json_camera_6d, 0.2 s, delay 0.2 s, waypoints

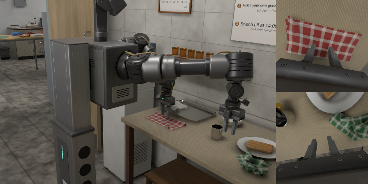R 439 186 1303, -2 95 31, 63 25 -73, 32. L 168 138 1671, -2 95 31, -63 -25 73, 38. Base. Camera 689, 2 -95 -31
{"right": {"position": [0.439, 0.186, 1.303], "rotation": [0.775, -0.180, 0.606, 0.632, 0.248, -0.734], "gripper": 0.032}, "left": {"position": [0.168, 0.138, 1.671], "rotation": [-0.772, 0.179, -0.609, -0.635, -0.250, 0.731], "gripper": 0.038}, "base": [0.000, 0.000, 0.000]}

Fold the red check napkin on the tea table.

{"right": {"position": [0.439, 0.186, 1.303], "rotation": [0.775, -0.180, 0.606, 0.632, 0.249, -0.734], "gripper": 0.032}, "left": {"position": [0.168, 0.162, 1.678], "rotation": [-0.768, 0.182, -0.614, -0.640, -0.243, 0.729], "gripper": 0.038}, "base": [0.000, 0.000, 0.001]}
